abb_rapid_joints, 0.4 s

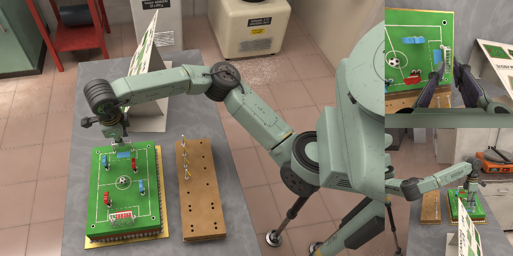R joints 40 109 -79 79 -84 108 21, 801 -23 135, 6 -19 -98, 31 -93 20, 21. Torso joints 617. Base. Camera 461 481 907, 12 -60 -79, -98 -20 0
MoveAbsJ [39.6,109.3,-79.4,78.7,-83.9,108.3,21.2], vmax, fine, tool0;
g_MoveTo 20.6;
Set_torso [617.0];
Set_base [0.0,0.0,0.0];

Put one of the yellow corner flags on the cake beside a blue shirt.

MoveAbsJ [49.5,109.9,-73.8,92.6,-73.4,109.9,50.0], vmax, fine, tool0;
g_MoveTo 20.0;
